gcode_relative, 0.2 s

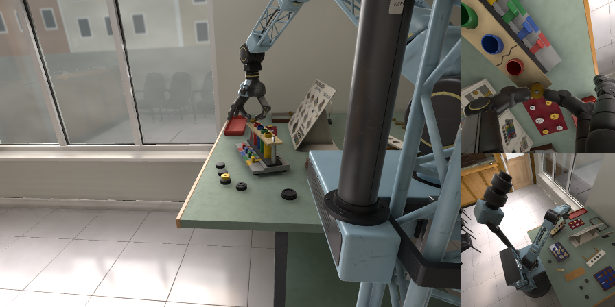R 745 387 142, 0 0 -100, 44 90 0, 21, tips 0 -25 158, 30 110 168, 0 19 160, -30 111 168. Base. Camera -404 338 441, 92 13 -38, 12 -99 -5

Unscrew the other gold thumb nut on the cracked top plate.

G91 G1 X0.0 Y-0.4 Z0.1 A0.0 B-0.2 C20.4 S5.9
M100 (index) 0.0 -1.9 0.3
M100 (ring) 0.0 -1.5 1.4
